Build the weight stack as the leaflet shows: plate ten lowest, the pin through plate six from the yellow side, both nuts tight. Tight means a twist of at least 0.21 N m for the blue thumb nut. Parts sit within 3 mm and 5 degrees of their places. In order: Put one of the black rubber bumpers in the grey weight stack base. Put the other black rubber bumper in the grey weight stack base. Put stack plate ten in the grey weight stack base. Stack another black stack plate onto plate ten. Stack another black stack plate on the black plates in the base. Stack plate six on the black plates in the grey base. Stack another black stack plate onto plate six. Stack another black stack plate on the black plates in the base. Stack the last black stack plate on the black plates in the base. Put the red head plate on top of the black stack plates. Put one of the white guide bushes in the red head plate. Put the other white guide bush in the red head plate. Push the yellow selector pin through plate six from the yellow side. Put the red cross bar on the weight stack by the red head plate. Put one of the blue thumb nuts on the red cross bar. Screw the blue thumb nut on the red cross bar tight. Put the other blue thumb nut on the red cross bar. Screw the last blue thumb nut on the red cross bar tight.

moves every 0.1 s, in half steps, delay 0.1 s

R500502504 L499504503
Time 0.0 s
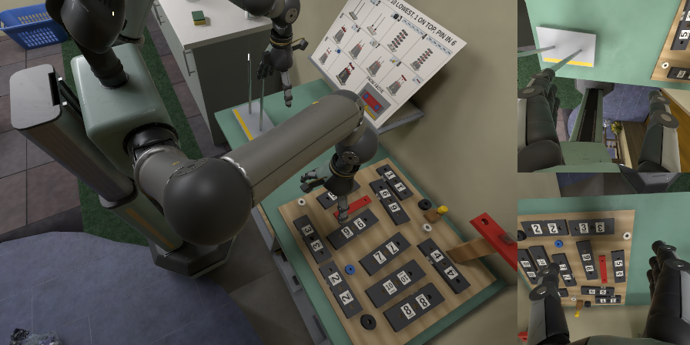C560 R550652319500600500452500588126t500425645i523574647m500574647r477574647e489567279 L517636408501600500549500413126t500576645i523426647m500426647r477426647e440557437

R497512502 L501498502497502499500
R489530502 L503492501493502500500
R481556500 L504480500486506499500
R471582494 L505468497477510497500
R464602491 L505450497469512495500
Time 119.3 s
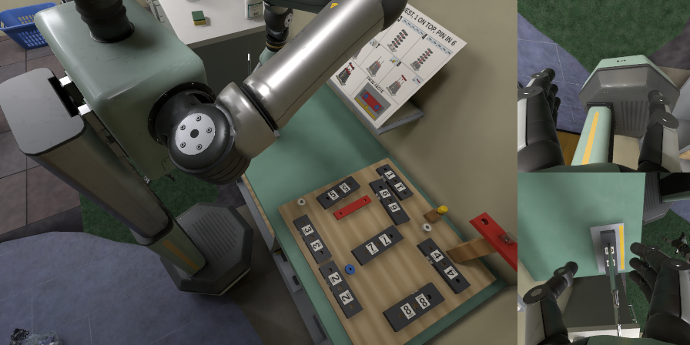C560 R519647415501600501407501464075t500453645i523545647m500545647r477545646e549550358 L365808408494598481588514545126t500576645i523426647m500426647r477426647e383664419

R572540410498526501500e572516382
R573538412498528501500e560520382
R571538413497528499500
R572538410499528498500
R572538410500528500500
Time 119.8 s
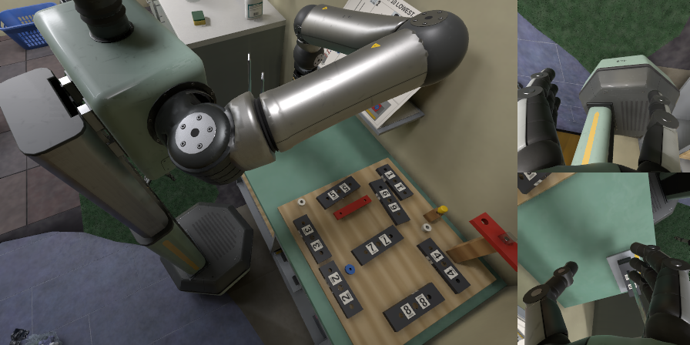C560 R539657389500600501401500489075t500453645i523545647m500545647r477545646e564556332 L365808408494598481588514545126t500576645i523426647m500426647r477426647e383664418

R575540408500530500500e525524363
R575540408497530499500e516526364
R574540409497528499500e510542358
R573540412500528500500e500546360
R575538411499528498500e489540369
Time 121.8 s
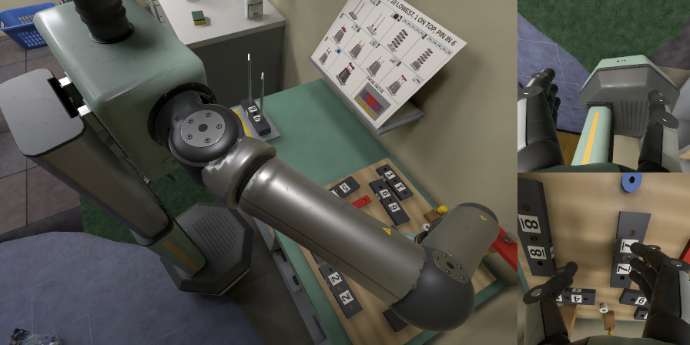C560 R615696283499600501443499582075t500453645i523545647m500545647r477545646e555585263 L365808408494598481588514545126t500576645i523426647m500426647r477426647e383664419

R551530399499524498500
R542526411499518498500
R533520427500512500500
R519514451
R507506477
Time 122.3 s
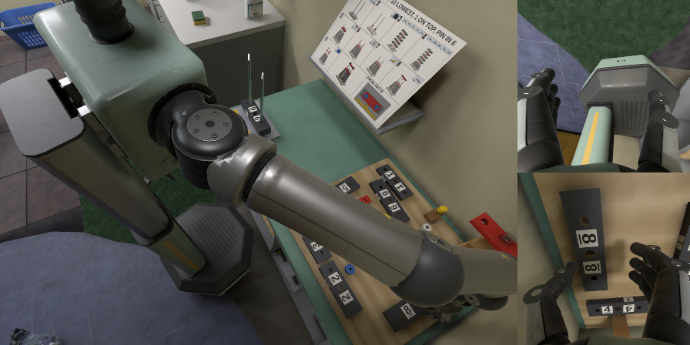C560 R626702260499600501455499590075t500453645i523545647m500545647r477545646e560591270 L365808408494598481588514545126t500576645i523426647m500426647r477426647e383664419

R500502496
hold
hold
R495510503
R496520505
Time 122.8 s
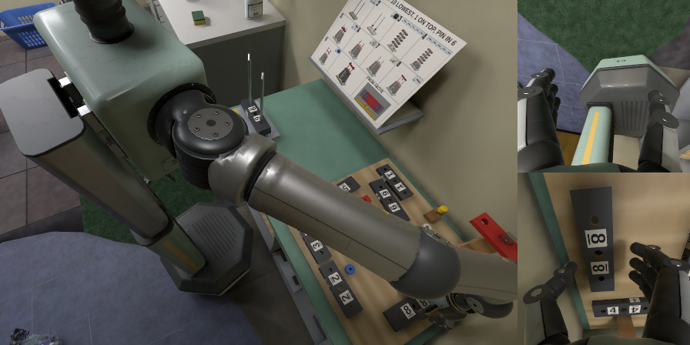C560 R627702259500600501455499589075t500453645i523545647m500545647r477545646e560592271 L365808408494598480588514545126t500576645i523426647m500426647r477426647e383664419

R496532505501500502500
R497540507
R494542506503500501500
R493534504
R492522502
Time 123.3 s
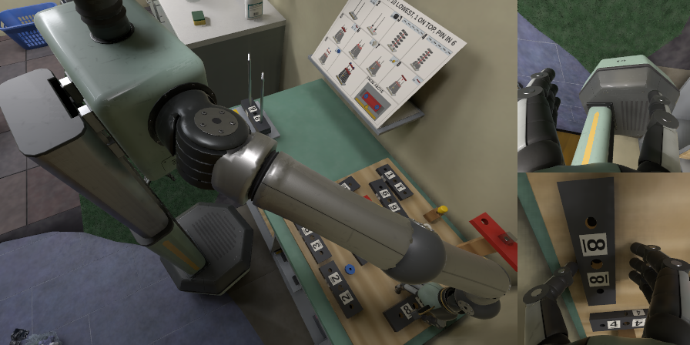C560 R627712259499600502455497589075t500453645i523545647m500545647r477545646e561600277 L365808408494598480588514545126t500576645i523426647m500426647r477426647e383664419

R493510504e501538521
R494506506e500532519
R494506506500502500500e500526516
Rt500502501i500498500m500499500r500498501
Rt500505501i500495500m500495500r500495501
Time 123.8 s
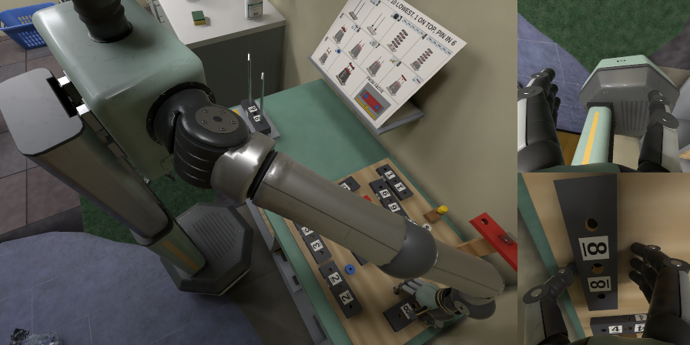C560 R627713259499600501456499590074t500453644i523545647m500545647r477545646e561601278 L365808408494598480588514545126t500576645i523426647m500426647r477426647e384664418

Rr500495500
Rt500505500i500495500m500495500
Rt500505500i500495500m500495500r500496500
Rt500505500i500495500m500495500r500495500
Rt500505500i500495500r500495500
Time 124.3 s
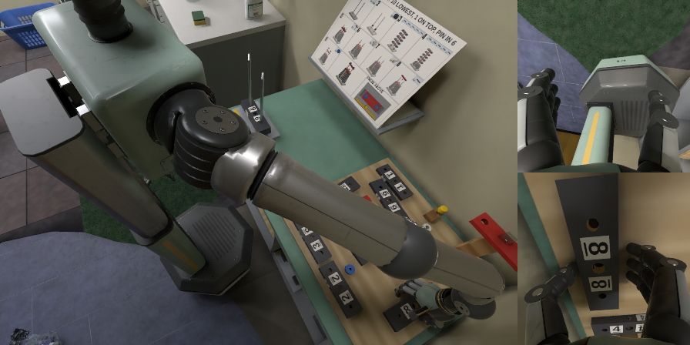C560 R627713259500600501456499590068t500455645i523538647m500540647r477540647e561601278 L365808408494598480588514545126t500576645i523426647m500426647r477426647e383664418

Ri500495500m500495500r500495500
Ri500495500m500495500r500495500
Ri500495500m500495500r500495500
Ri500495500m500495500r500495500
Ri500495500m500495500r500495500
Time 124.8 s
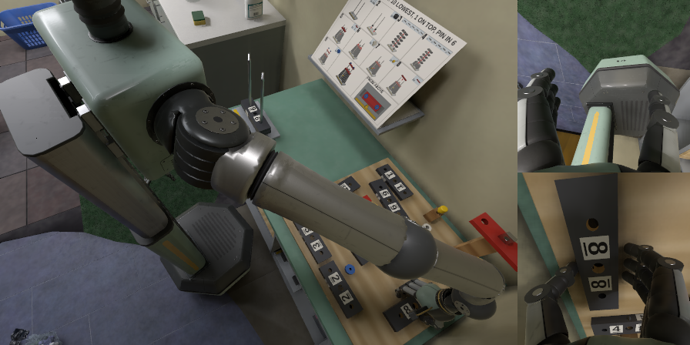C560 R627713259499600501456499590063t500455645i523535647m500536647r477533647e561602278 L365808408494598480588514545126t500576645i523426647m500426647r477426647e384664418

Rt500501500i500494500m500495500r500495500
Rm500494500r500495500
Ri500494500r500495500
Rt500501501m500494500r500495500
Ri500494500r500495500
Rt500501500i500494499m500494499r500495499
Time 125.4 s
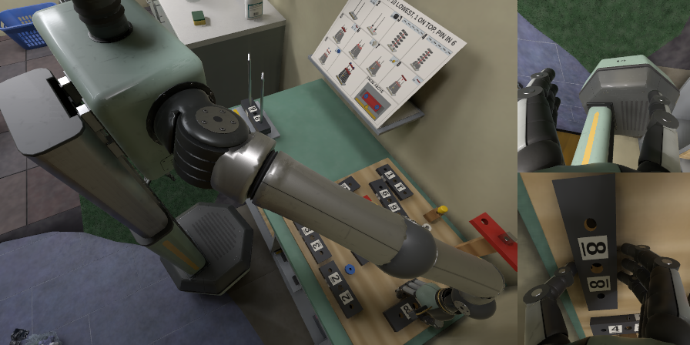C560 R627713259499600502456498590061t500453645i523531647m500531647r477525647e561602279 L365808408494598480588514545126t500576645i523426647m500426647r477426647e383664418

R493506504i500494499m500494499r500500499
Ri500494500m500494500
Ri500495500m500495500
Ri500499500m500495500
Rm500495500r500500501
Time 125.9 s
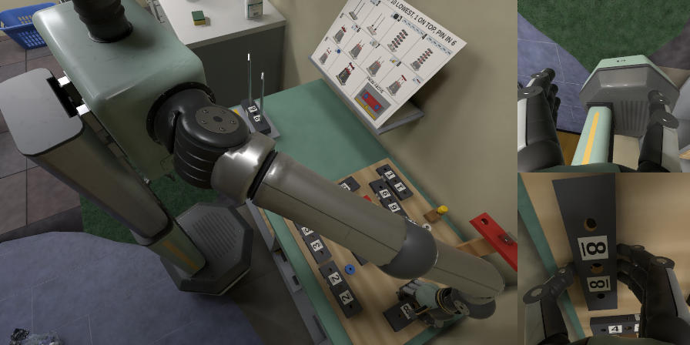C560 R627713259499600502456498590054t500453645i523525647m500524647r477526647e561601278 L365808408494598480588514545126t500576645i523426647m500426647r477426647e383664418

Rt500501501i500501500m500494500
hold
hold
Rt500501500m500493499
Rr500500499
hold
Rt500501500m500493499
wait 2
Rm500496499
Rt500510500i500495499m500493498r500496499
Rt500521498i500490497m500488496r500491498
Rt500528496i500487496m500484495r500488497
hold
